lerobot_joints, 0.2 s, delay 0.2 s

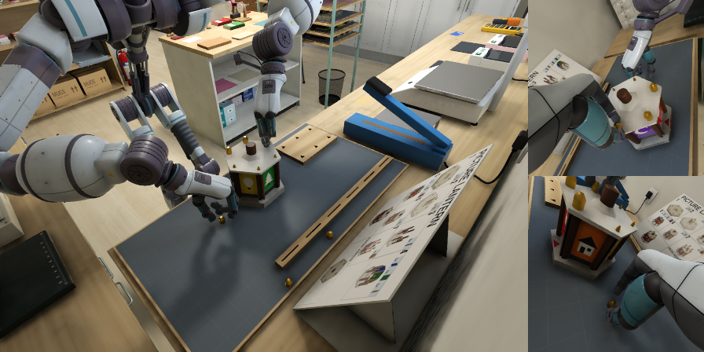R joints 75 56 -55 110 71 -56 -6, 694 -193 39, 2 2 -100, 63 77 3, 16, tips 22 33 153, 23 84 155, 9 54 93. L joints 138 42 -120 119 69 -36 41, 662 24 158, 1 -2 -100, -67 74 -2, 3, tips 22 -41 153, 24 -73 155, 9 -56 79. Torso joints 425. Base. Camera 1161 -437 610, -57 49 -66, 70 71 -7
{"right_j1.pos": 74.5, "right_j2.pos": 56.1, "right_j3.pos": -55.3, "right_j4.pos": 109.6, "right_j5.pos": 71.4, "right_j6.pos": -55.6, "right_j7.pos": -6.4, "right_grip.pos": 13, "right_thumb_x.pos": 21.7, "right_thumb_y.pos": 32.7, "right_thumb_z.pos": 153.0, "right_index_x.pos": 22.9, "right_index_y.pos": 83.9, "right_index_z.pos": 154.8, "right_middle_x.pos": 8.8, "right_middle_y.pos": 54.4, "right_middle_z.pos": 92.6, "left_j1.pos": 137.9, "left_j2.pos": 41.9, "left_j3.pos": -120.2, "left_j4.pos": 118.8, "left_j5.pos": 69.1, "left_j6.pos": -35.8, "left_j7.pos": 41.4, "left_grip.pos": 3, "left_thumb_x.pos": 22.0, "left_thumb_y.pos": -40.9, "left_thumb_z.pos": 153.2, "left_index_x.pos": 24.1, "left_index_y.pos": -73.3, "left_index_z.pos": 155.0, "left_middle_x.pos": 8.6, "left_middle_y.pos": -55.9, "left_middle_z.pos": 78.8, "t1.pos": 425.3, "forward.pos": 0.0, "left.pos": 0.0, "turn_left.pos": 0.0}

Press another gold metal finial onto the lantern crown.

{"right_j1.pos": 74.5, "right_j2.pos": 56.1, "right_j3.pos": -55.3, "right_j4.pos": 109.5, "right_j5.pos": 71.4, "right_j6.pos": -55.6, "right_j7.pos": -6.4, "right_grip.pos": 14, "right_thumb_x.pos": 21.8, "right_thumb_y.pos": 32.8, "right_thumb_z.pos": 153.0, "right_index_x.pos": 22.9, "right_index_y.pos": 83.8, "right_index_z.pos": 154.7, "right_middle_x.pos": 8.8, "right_middle_y.pos": 54.4, "right_middle_z.pos": 92.8, "left_j1.pos": 137.9, "left_j2.pos": 41.9, "left_j3.pos": -120.2, "left_j4.pos": 118.8, "left_j5.pos": 69.1, "left_j6.pos": -35.8, "left_j7.pos": 41.4, "left_grip.pos": 15, "left_thumb_x.pos": 21.8, "left_thumb_y.pos": -32.3, "left_thumb_z.pos": 153.3, "left_index_x.pos": 22.5, "left_index_y.pos": -84.0, "left_index_z.pos": 155.0, "left_middle_x.pos": 8.6, "left_middle_y.pos": -56.0, "left_middle_z.pos": 84.8, "t1.pos": 425.3, "forward.pos": -0.1, "left.pos": -0.1, "turn_left.pos": 0.0}
